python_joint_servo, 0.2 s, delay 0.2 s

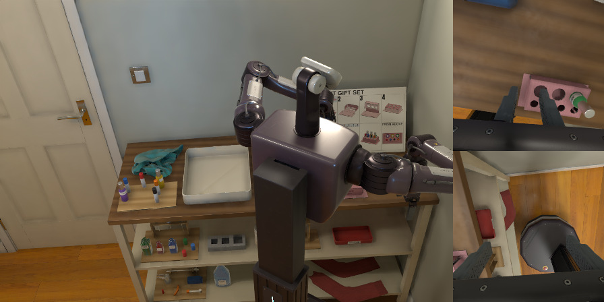R joints 81 67 -97 124 -78 -12 20, 359 -257 145, 0 0 -100, -81 -58 -1, 110. L joints 99 32 -117 103 -65 2 22, 459 127 147, 2 -2 -100, 67 -74 2, 31. Torso joints 811. Base. Camera -945 -507 1440, 60 50 -63, 58 -81 -9
right.servo_j([1.406, 1.171, -1.696, 2.165, -1.366, -0.212, 0.353])
right.gripper.move(0.110)
left.servo_j([1.724, 0.558, -2.039, 1.795, -1.142, 0.031, 0.386])
left.gripper.move(0.031)
torso.move(0.811)
base.move(0.000, 0.000, 0.000)

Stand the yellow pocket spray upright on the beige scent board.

right.servo_j([1.412, 1.174, -1.693, 2.168, -1.373, -0.206, 0.355])
left.servo_j([1.807, 1.018, -2.146, 2.021, -1.079, -0.049, 0.199])
left.gripper.move(0.035)
torso.move(0.808)
